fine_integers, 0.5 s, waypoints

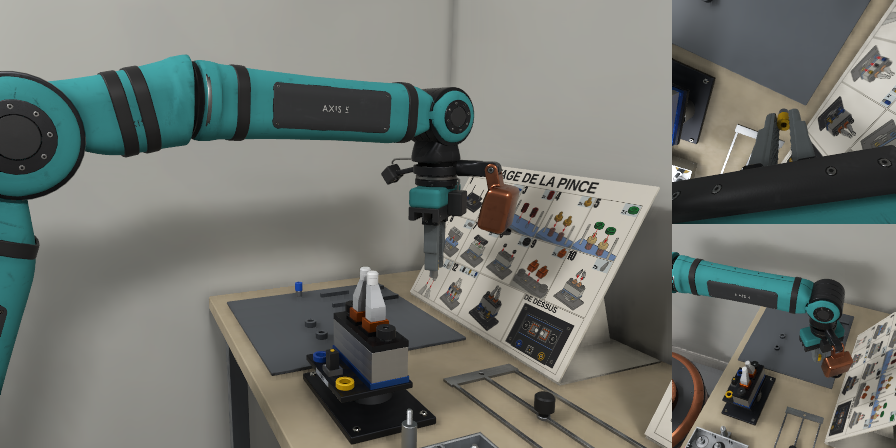R 793 -26 138, 1 0 -100, 87 49 1, 13. Camera 221 -653 364, 52 83 -19, 85 -53 -1
79337,-2603,13759,15821,27085,72,1347

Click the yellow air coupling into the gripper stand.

64768,-9842,23359,8981,30048,46,0
